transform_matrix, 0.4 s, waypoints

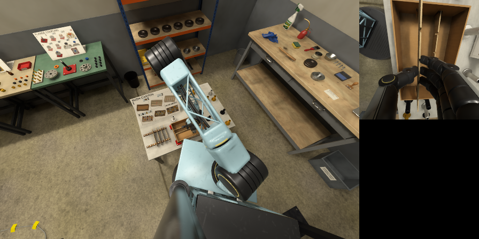R 409 201 123, 7 5 -100, 83 55 9, 0, tips 0 -11 175, 30 8 178, 0 9 178, -30 9 177. Base. Head 13 65. Camera 0 218 1136, 42 9 -90, 22 -98 0
matrix: -0.554 0.829 0.068 0.409 0.832 0.552 0.053 0.201 0.006 0.086 -0.996 0.123; gripper: 0.000; thumb: 0.000 -0.011 0.175; index: 0.030 0.008 0.178; middle: 0.000 0.009 0.178; ring: -0.030 0.009 0.177
base: 0.000 0.000 0.000
head: 0.222 1.130

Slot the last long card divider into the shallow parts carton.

matrix: -0.554 0.829 0.069 0.409 0.832 0.552 0.054 0.201 0.006 0.087 -0.996 0.119; thumb: 0.000 0.014 0.161; index: 0.030 -0.007 0.171; middle: 0.000 -0.007 0.171; ring: -0.030 -0.003 0.172
